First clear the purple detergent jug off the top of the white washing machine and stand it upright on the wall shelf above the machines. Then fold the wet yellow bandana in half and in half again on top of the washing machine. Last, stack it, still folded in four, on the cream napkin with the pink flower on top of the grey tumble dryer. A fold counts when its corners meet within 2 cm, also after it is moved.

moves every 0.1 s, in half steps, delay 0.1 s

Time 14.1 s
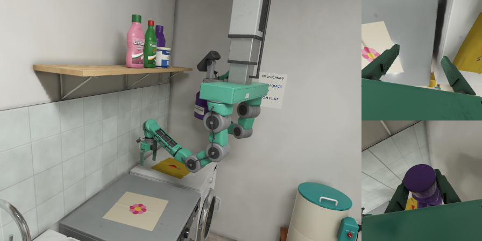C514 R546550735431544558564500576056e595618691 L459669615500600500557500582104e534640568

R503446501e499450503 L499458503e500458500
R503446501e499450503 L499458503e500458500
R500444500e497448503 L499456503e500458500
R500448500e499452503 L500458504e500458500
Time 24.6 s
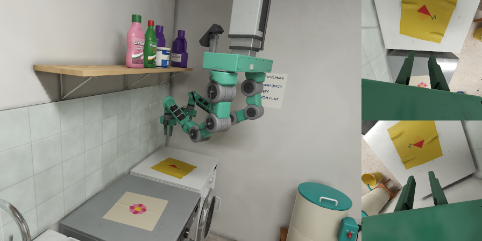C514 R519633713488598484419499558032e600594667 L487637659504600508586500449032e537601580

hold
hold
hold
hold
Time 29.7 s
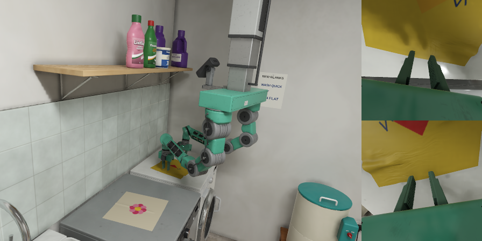C514 R518706711491599485414500551032e601648666 L488706660505600507586500449032e538654578

R500526500500500500497 L500526500500500500496
R500514500 L500514500
R500508500500500500490 L500510500500500500490
R502508499500500500490 L502510499500500500490
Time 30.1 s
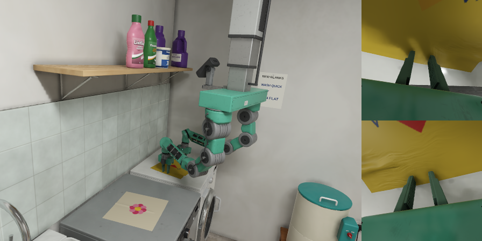C514 R517711711491598485414500551032e600649666 L488711660505600507586500449032e538654578

R504510498500500500490 L504510498500500500490
R504508498500500500490 L503510497500500500493
R504508498499500498490 L501510497500500500491
R503508497
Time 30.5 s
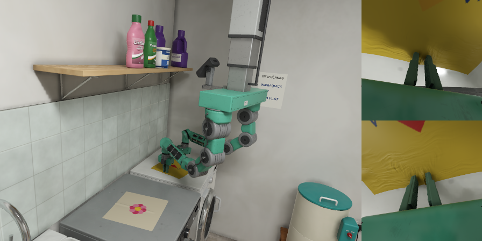C514 R517712711491599485414500551017e601649666 L488712661504600508586500450015e539655578

R503508497500500500495 L501510497499500498494
R503510497500500500495 L503510497
L503510497
hold
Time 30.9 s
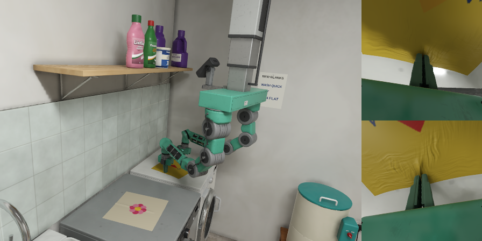C514 R517712711491599485414500551004e601649666 L488712661504600508586500450003e538655578

hold
R502500499 L502502495
R500492500499500498515 L498496496498500501510
L499496498
R500494500 L498496501500500500500
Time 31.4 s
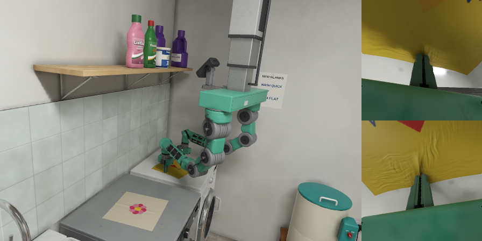C514 R517712711492599485414500551003e600649666 L488712661504600508586500450002e538655578

L500498500
hold
hold
hold
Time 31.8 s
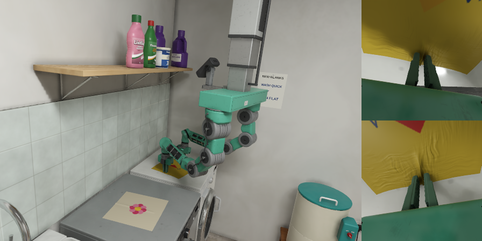C514 R517711711492599485414500551017e600649666 L487712661504600508586500450013e538654578

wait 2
R505500498 L504500498
R509500496 L505500498
R509502496 L505502498
R504504498 L502504499
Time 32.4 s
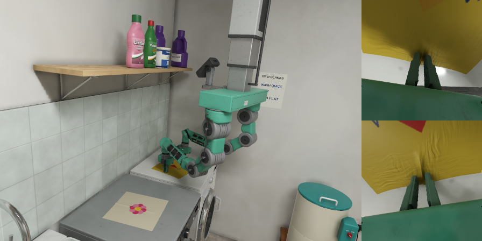C514 R518711710492599485414501551018e601649666 L488712660504600508586500450013e539655578

R498506501 L500506500
R500510500500500500492 L500510500500500500494
R501510497
R501510497500500500491 L501512497499500498494
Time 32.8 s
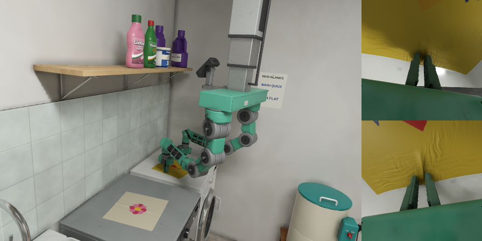C514 R518712710492599485414500551018e601649665 L488712660504600508586500450012e539655577

R501512497
R501514497 L502514499
R503514497500500500492
R505512496500500500495 L503510497500500500495
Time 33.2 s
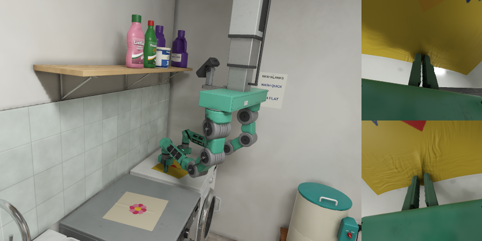C514 R518712710491599486414500551013e601649665 L488712661505600508586500450006e538655578

hold
hold
hold
hold
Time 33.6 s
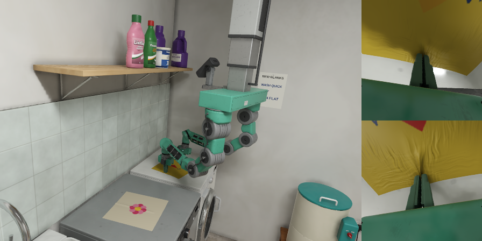C514 R518712710491599486414499551003e601649665 L488713661504600508587501450002e539655578

hold
R496496500499496498500 L503496492499498498500
R486480504499492498500 L502480490499494498500
R473458508500488500500 L499460492500488500500
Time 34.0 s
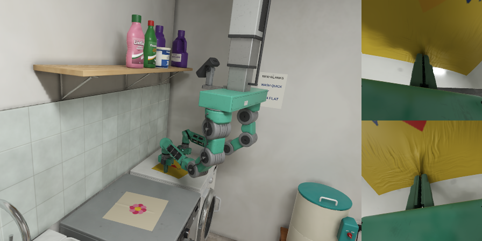C514 R518712710492599485413500550003e601649666 L488712660505600508587500450002e539655577

R464442512500482500500 L496444495500484500500
R458434514500478500500 L499436492498480501500
R456428513500478500500 L497428493498476501500
R453424513500476500500 L499426492500476500500
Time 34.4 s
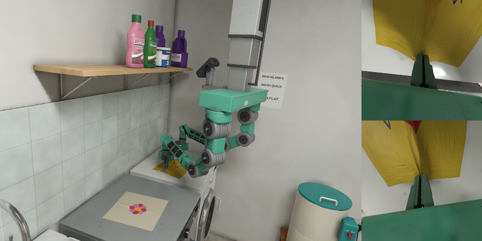C514 R511702712494598484408500539003e594644670 L488702659503600508592500460002e539654577

R452426511502476499500 L499426494499476498500
R452426511502476499500 L499426494499476498500
R456428509500476500500 L500428496499476498500
R471438509500478500500 L515442495500478500500
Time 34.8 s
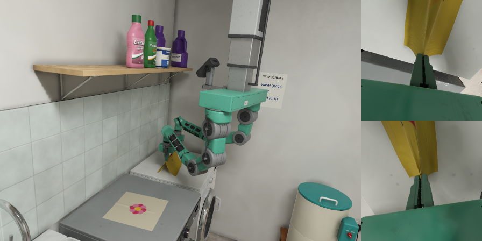C514 R502688714496599484403500525003e583635675 L488688658502600509597500475002e538651578

R493458503500480500500 L531458497498480501500
R530496498500488500500 L556496492497488499500
R559532495e550526480 L569530493
R575552492e563536474 L575554492
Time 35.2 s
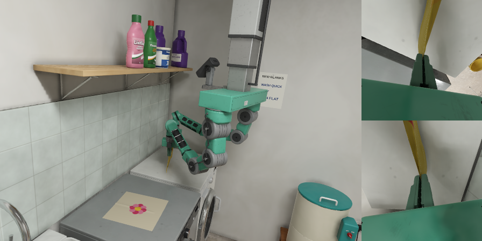C514 R499677715499599483400500509003e580629677 L493677657500600509600500490002e540650577

R574554493 L571556492500500500500e533526461
R566558496 L566558494e534520458
R564558495 L566558494
R566564494 L565564493
